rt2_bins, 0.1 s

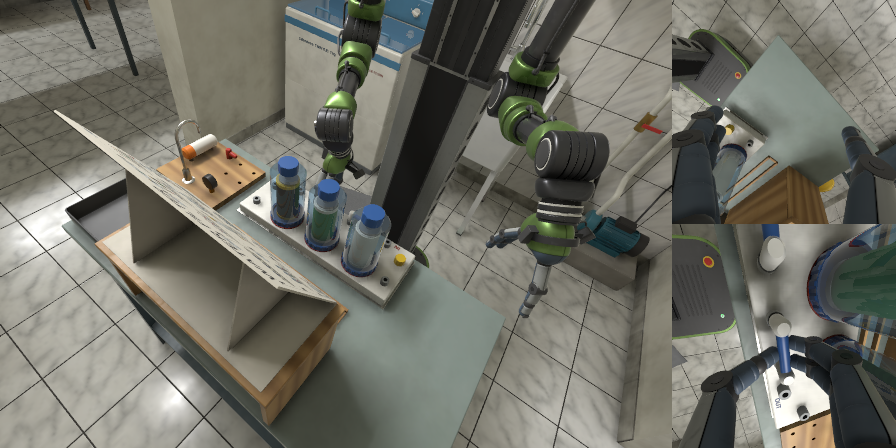R 343 -88 84, 28 1 -96, 96 4 28, 7, tips 0 -12 143, 12 11 146, -12 11 145. L 400 383 252, 0 0 -100, 77 64 0, 126, tips 0 75 145, 12 -73 147, -12 -73 147. Base. Camera 907 275 750, -57 -32 -76, -60 79 12

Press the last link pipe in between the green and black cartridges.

0 128 128 126 128 128 128 255 128 128 128 128 128 128 128 128 128 128 128 128 128 128 128 0 128 128 128 128 128 128 128 128 128 128 128 128
